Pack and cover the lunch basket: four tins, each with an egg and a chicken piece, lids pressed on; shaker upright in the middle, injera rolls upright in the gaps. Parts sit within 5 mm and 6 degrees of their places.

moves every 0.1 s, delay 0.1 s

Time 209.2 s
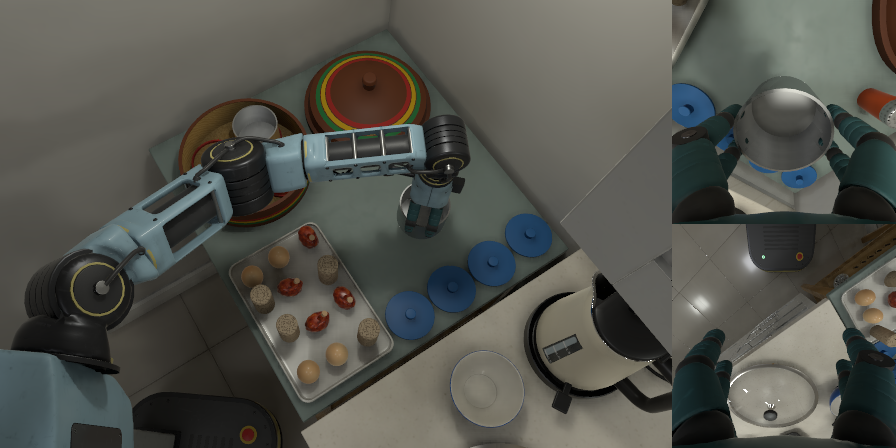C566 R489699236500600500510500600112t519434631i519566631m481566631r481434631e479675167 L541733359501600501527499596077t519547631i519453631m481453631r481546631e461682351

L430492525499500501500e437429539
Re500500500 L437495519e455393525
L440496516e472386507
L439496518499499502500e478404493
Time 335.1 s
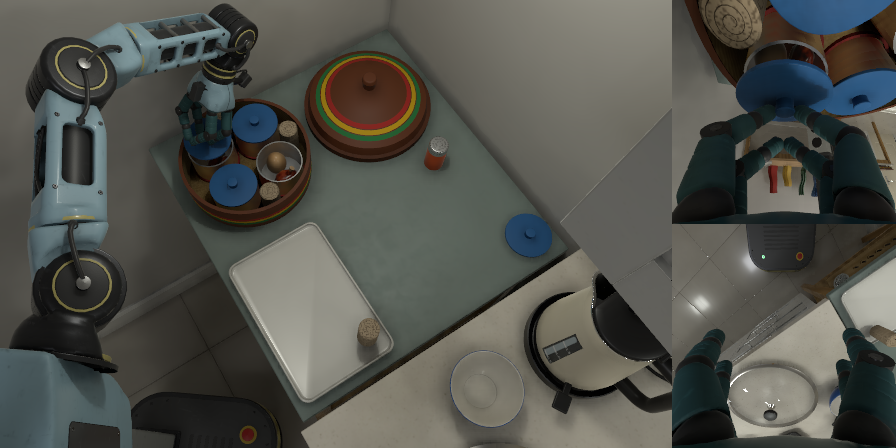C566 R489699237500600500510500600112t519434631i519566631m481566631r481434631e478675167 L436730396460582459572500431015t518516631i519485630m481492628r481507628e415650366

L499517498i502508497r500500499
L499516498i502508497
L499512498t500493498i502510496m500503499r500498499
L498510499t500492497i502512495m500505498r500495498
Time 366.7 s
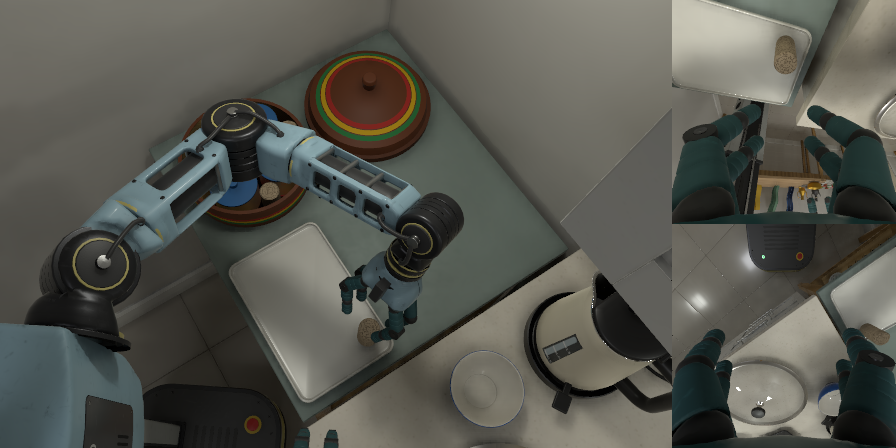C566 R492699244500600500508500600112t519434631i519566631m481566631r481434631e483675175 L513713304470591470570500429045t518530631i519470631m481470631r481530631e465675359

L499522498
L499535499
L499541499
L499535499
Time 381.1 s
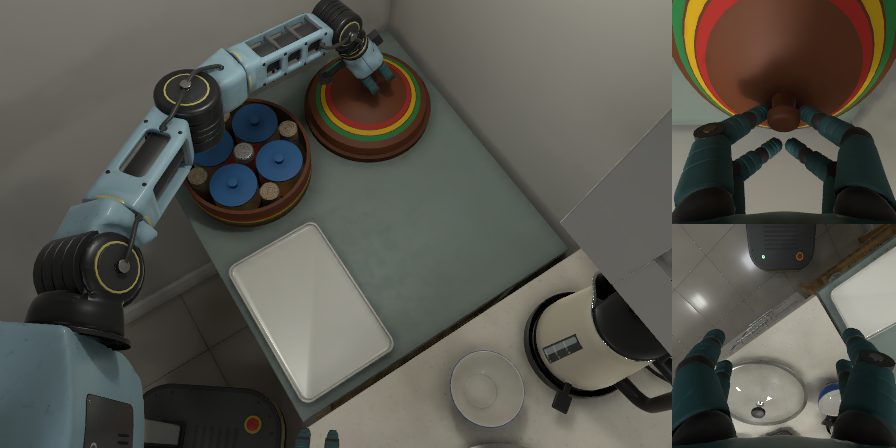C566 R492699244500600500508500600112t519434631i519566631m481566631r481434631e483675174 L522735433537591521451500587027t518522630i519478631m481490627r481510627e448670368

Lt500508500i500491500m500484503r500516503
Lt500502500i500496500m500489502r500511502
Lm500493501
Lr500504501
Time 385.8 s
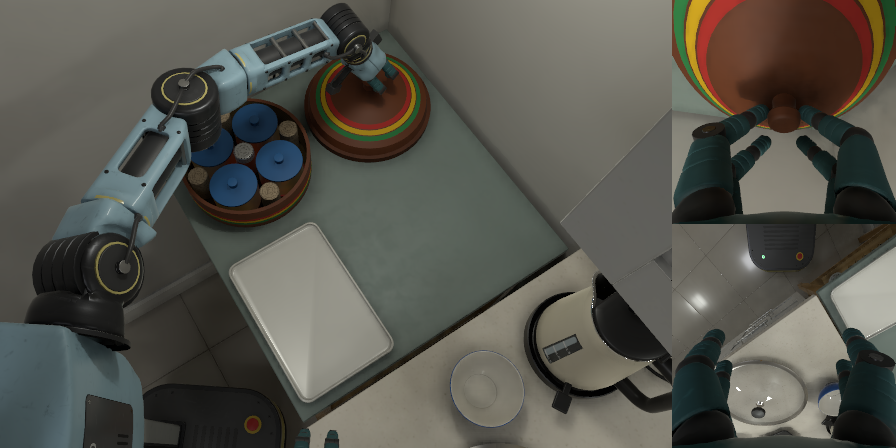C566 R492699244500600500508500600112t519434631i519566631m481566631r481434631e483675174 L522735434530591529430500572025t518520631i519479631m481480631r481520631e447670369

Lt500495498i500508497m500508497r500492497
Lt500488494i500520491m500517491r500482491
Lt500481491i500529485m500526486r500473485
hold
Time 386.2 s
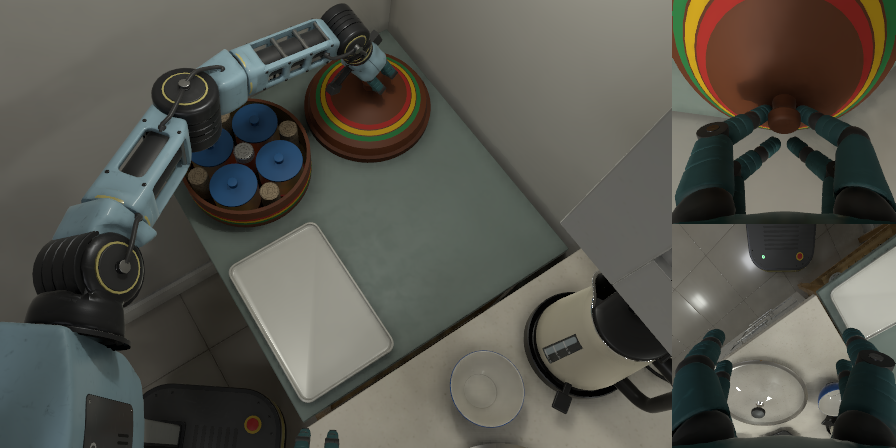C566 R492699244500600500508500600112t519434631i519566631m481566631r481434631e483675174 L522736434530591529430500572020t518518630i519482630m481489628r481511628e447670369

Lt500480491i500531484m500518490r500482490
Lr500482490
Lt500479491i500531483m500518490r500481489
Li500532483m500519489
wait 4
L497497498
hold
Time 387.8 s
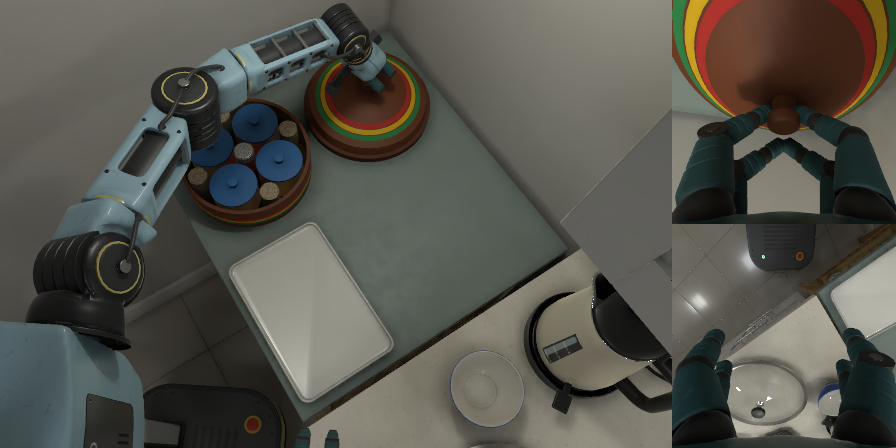C566 R492699244500600500508500600112t519434631i519566631m481566631r481434631e483675174 L522735434530591529430500572017t518517630i519483630m481495626r481505626e447670369

L496452497500507500500
L491439494500515500500
L478438486500528500500e466444508
L463446475500538500500e455431504
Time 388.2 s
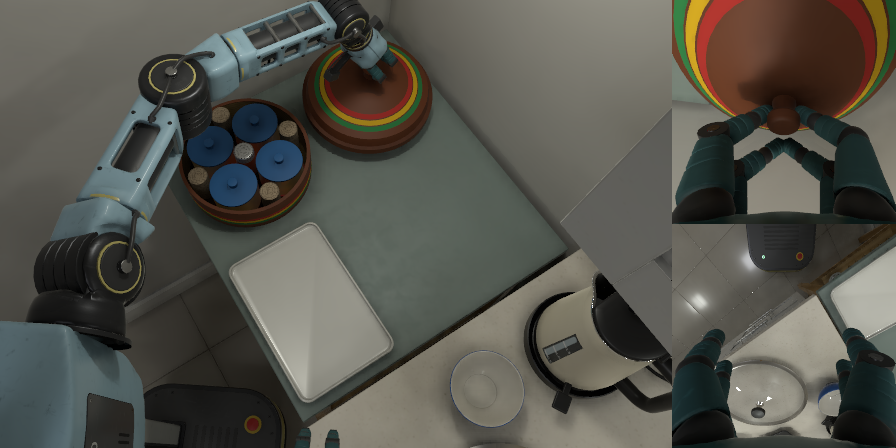C566 R492699244500600500508500600112t519434631i519566631m481566631r481434631e483675174 L521723433532591527435500576017t518516630i519483630m481495626r481505626e443663371

L449463466500546500500
L440478462499549500500
L438491462498552500500
L440497463498554500500
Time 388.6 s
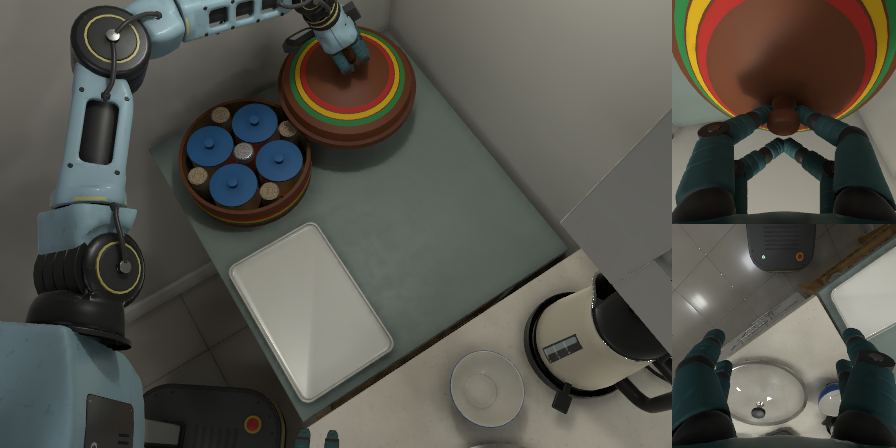C566 R492699244500600500508500600112t519434631i519566631m481566631r481434631e483675174 L508709424541590511478498597016t518516629i519483630m481495626r481505626e427641371

L443499463498555500500
L444499463499555500500
L443498461499555501500
L442498459499555501500e475501493
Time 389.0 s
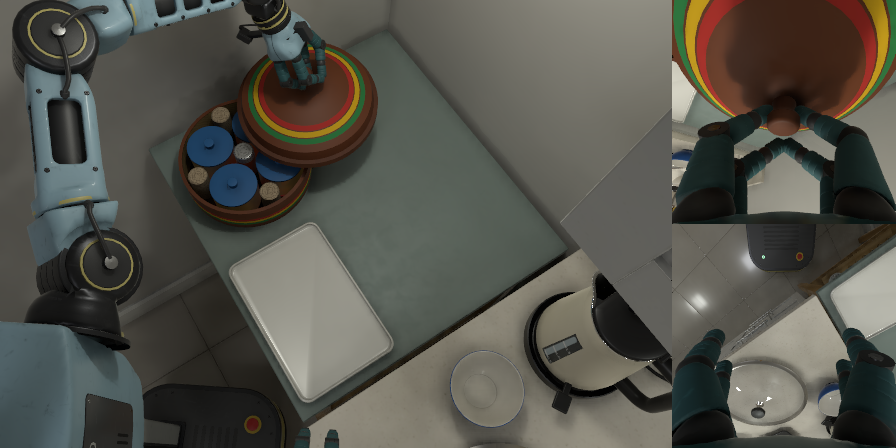C566 R492699244500600500508500600112t519434631i519566631m481566631r481434631e483675174 L489709412540591484538499592016t518516629i519483630m481495626r481505626e413637369

L441499458499553501500
L441501458499549500500
L445504462499541500500
L453507467499532500500
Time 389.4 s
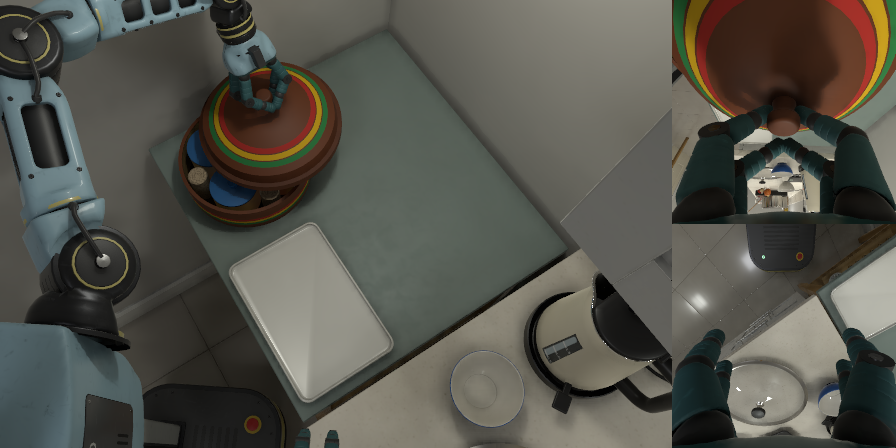C566 R492699244500600500508500600112t519434631i519566631m481566631r481434631e483675174 L469709398523591465584499554016t518516629i519484630m481495626r481505626e404636365

L469505478499520501500
L484502488
L494500496
hold
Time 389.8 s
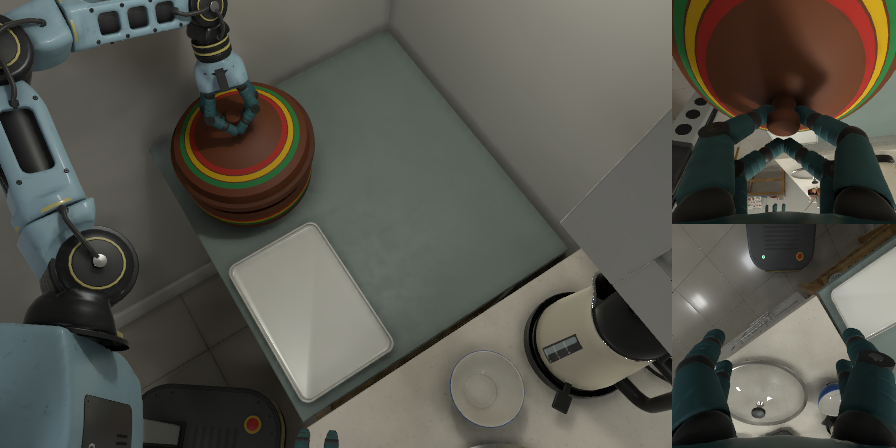C566 R492699244500600500508500600112t519434631i519566631m481566631r481434631e483675174 L457711390513591460596499529016t518516629i519484630m481495626r481505626e398635362

hold
hold
hold
hold
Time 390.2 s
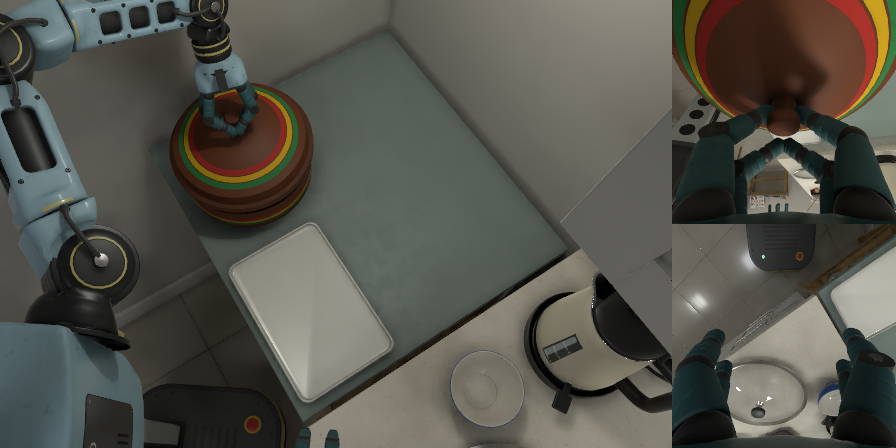C566 R492699244500600500508500600112t519434631i519566631m481566631r481434631e483675174 L457712390512590459596500528016t518516629i519484630m481495626r481505626e398635362

L499499500
hold
hold
L499499499t500481492i500532482
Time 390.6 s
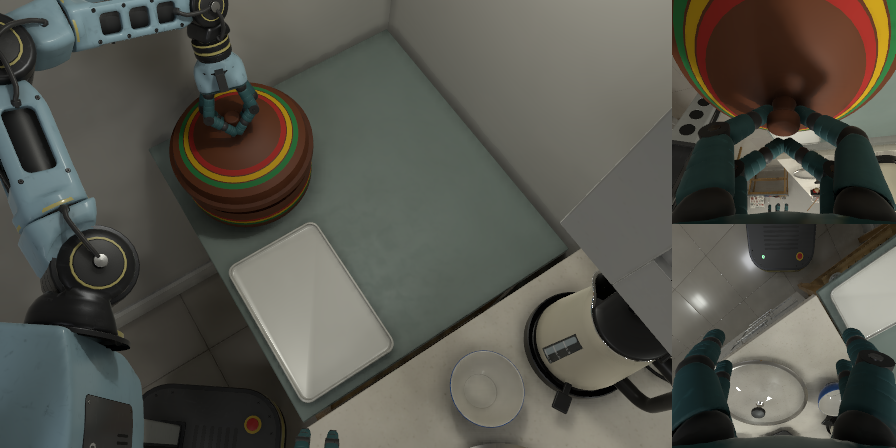C566 R492699244500600500508500600112t519434631i519566631m481566631r481434631e483675174 L457712390512590459596500528016t518516629i519484630m481495626r481505626e398635362

hold
hold
L500509498
L500518498
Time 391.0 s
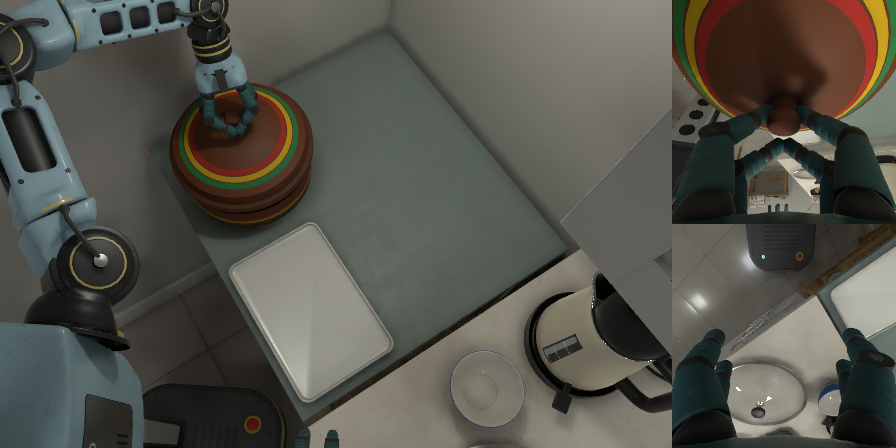C566 R492699244500600500508500600112t519434631i519566631m481566631r481434631e483675174 L457712390512590459596500528016t518516630i519484630m481495626r481505626e398635362

L500522498
L500517499501500500500
L499512499
L499509498
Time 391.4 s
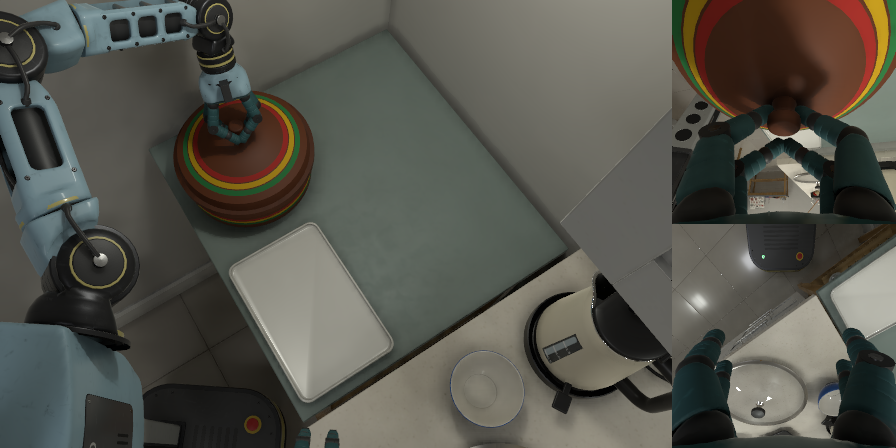C566 R492699244500600500508500600112t519434631i519566631m481566631r481434631e483675174 L457719390512590459596500528016t518516630i519484630m481495626r481505626e400637364

L498505498
hold
hold
L499499499
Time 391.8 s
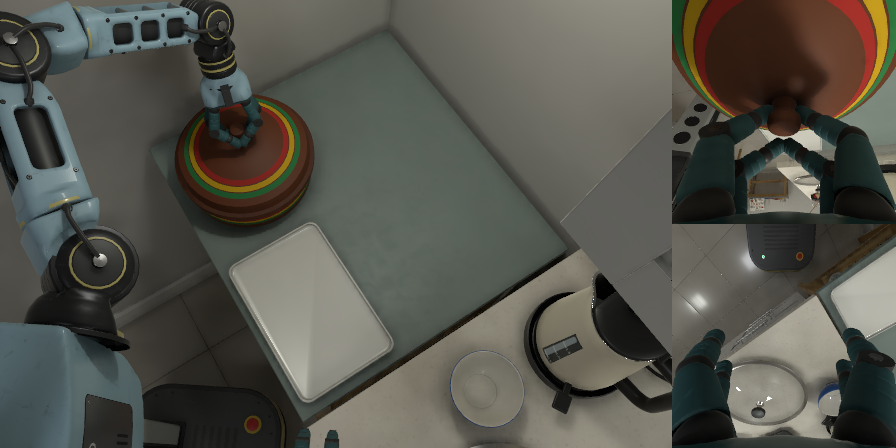C566 R492699244500600500508500600112t519434631i519566631m481566631r481434631e483675174 L457722389511591459596500528016t518516630i519484630m481495626r481505626e401637364

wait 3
Lt500485494i500525488m500515492r500485492
Lt500495499i500509497m500505498r500495498
L499497499t500501500i500499500m500499500r500501500
L499496499t500504500i500495500m500496500r500504500
L499492499t500507500i500493500m500494500r500506500
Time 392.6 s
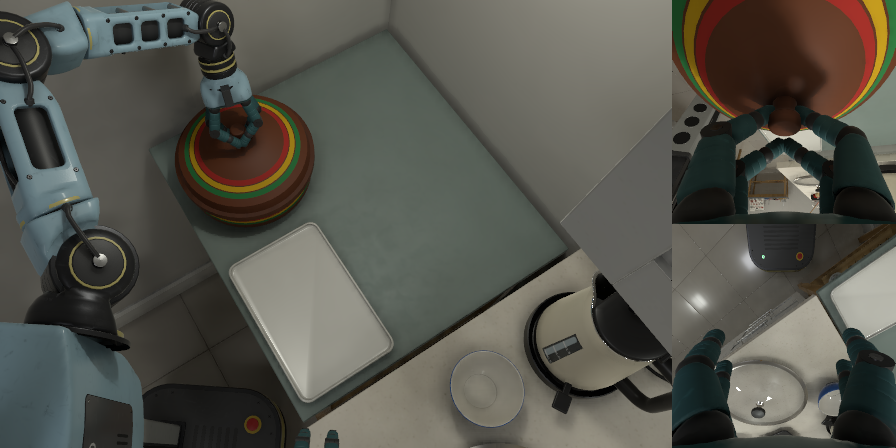C566 R492699244500600500508500600112t519434631i519566631m481566631r481434631e483675174 L457722389511591459596500528014t518516630i519486630m481495626r481505627e401637364

L499485499t500519500i500481500m500478503r500522503
L498473497t500527500i500473500m500471504r500529504e492494494
L496460492t500520500m500475503r500525503
L492451480t500506501i500491500m500484502r500516502
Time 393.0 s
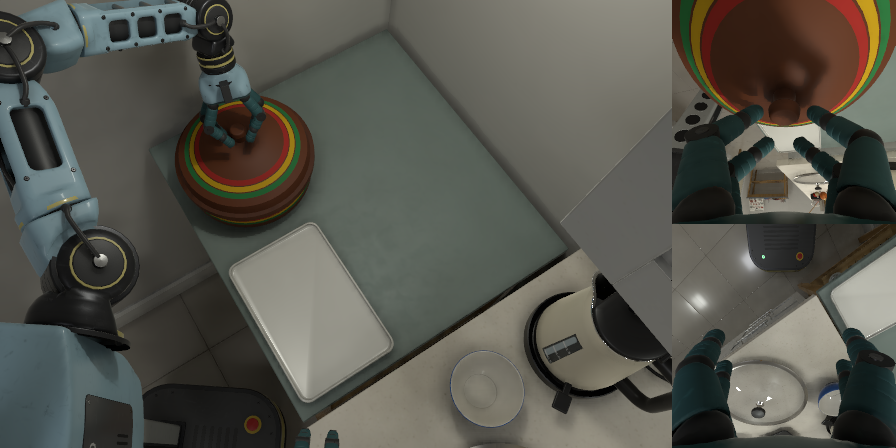C566 R492699244500600500508500600112t519434631i519566631m481566631r481434631e483675174 L457717389511591460596500528051t518535630i519468631m481477629r481523629e399636363

L488449468t500498501i500500501m500492501
L486456462i500503500r500504500
L486466464t500498500i500502500m500498500
L490480476
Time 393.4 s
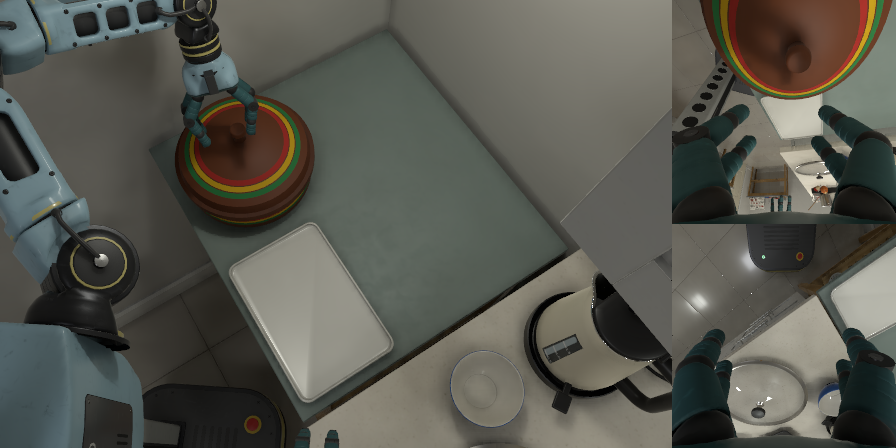C566 R492699244500600500508500600112t519434631i519566631m481566631r481434631e483675174 L454701381512591461596500528066t518541631i519459631m481461631r481539631e391629356

Lm500499500r500501500
hold
hold
hold
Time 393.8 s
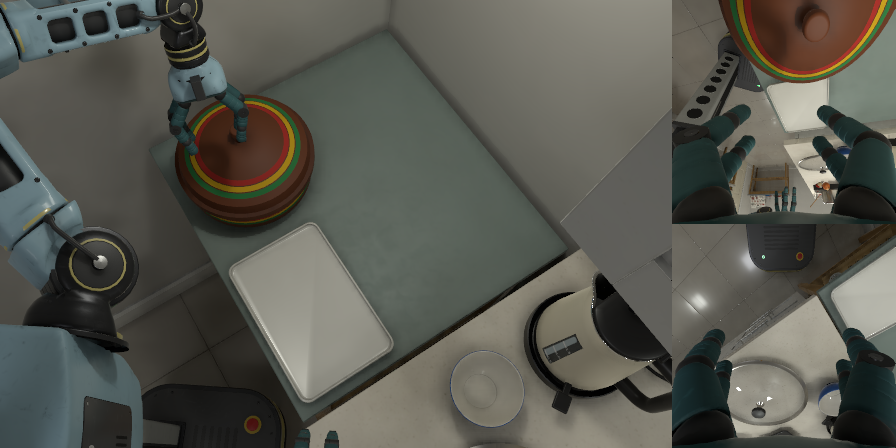C566 R492699244500600500508500600112t519434631i519566631m481566631r481434631e483675175 L452697375512591460596500528064t518540631i519460631m481461631r481540631e388626351

hold
hold
L499499498
hold
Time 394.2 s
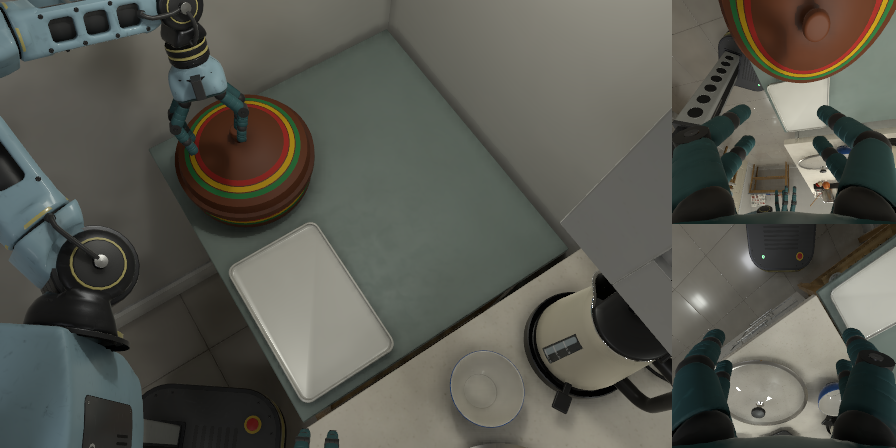C566 R492699244500600500508500600112t519434631i519566631m481566631r481434631e483675174 L452697375512591459596500528064t518540631i519460631m481460631r481540631e388626351

hold
hold
hold
hold
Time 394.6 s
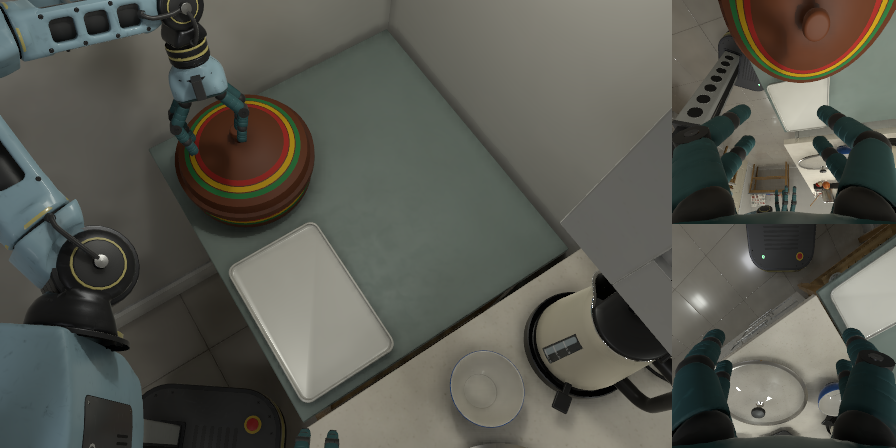C566 R492699244500600500508500600112t519434631i519566631m481566631r481434631e483675174 L452697375511591459596500528064t518540631i519460631m481460631r481540631e388626351

hold
hold
hold
hold
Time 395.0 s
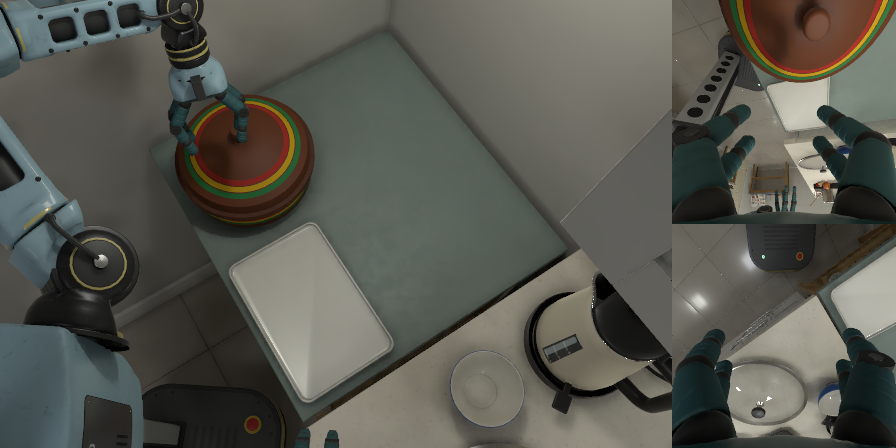C566 R492699244500600500508500600112t519434631i519566631m481566631r481434631e483675174 L452697375511591459596500528064t518540631i519460631m481460631r481540631e388626351

done
